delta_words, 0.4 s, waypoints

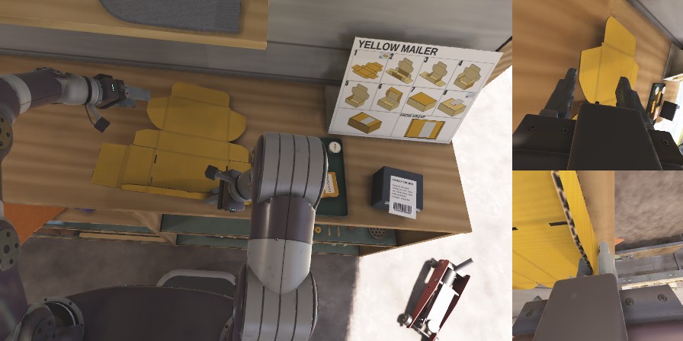R -58 781 226, -60 80 3, -5 0 -100, 7. L -271 720 492, 57 72 40, 79 -61 -4, 56. Base. Camera 844, 8 93 37, 100 -8 0

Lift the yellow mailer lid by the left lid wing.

R right 0 tipaway 0 close 1 L right 22 down 52 away 19 tipnear 1 ccw 1 tipright 1
